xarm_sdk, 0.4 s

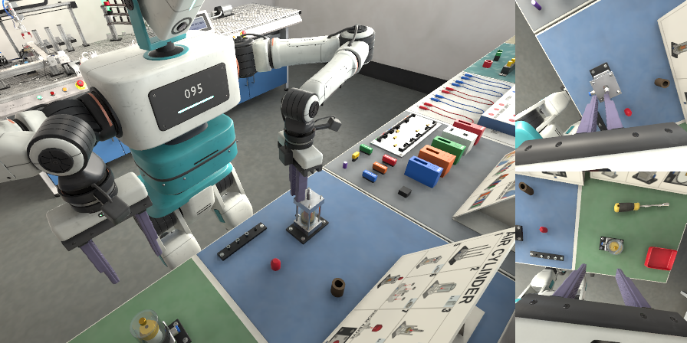R 304 -288 233, 0 0 -100, -8 -100 0, 71. L 358 117 136, 0 0 -100, 93 -37 0, 16. Base. Camera 696 -318 684, -57 51 -65, 71 70 -7
right.set_servo_cartesian([304.5, -288.0, 233.4, -180.0, 0.0, -4.8])
right.set_gripper_position(475)
left.set_servo_cartesian([358.0, 117.3, 136.2, -179.9, -0.1, 68.6])
left.set_gripper_position(108)
base.move(0.0, 0.0, 0.0)

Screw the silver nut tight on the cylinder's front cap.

right.set_servo_cartesian([304.2, -288.2, 233.5, -180.0, 0.1, -4.7])
left.set_servo_cartesian([357.7, 117.4, 135.2, -180.1, -0.1, 121.6])
base.move(-0.1, 0.0, 0.0)
